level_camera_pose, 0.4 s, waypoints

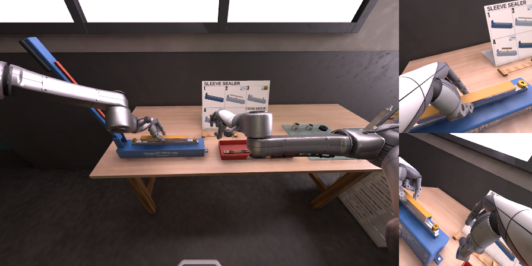R 64 381 471, -31 91 28, -33 -38 86, 17, tips 16 27 122, 17 74 124, 7 47 80, -11 44 71. L -178 440 489, 44 90 2, 5 0 -100, 8, tips 16 -33 134, 18 -66 135, 7 -49 68, -11 -47 60. Base. Head 0 40. Camera 548, 0 65 76, 100 0 0
R516595368469591528467462586017t500500500i500500500m500500500r500500500 L456610372544590502505500400008t500500500i500500500m500500500r500500500 B500500500 E500500

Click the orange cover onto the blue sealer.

R516595368469591528467462586018t500499500r500500499 L455611373544590503506500400000t505468487i505532484m500500501
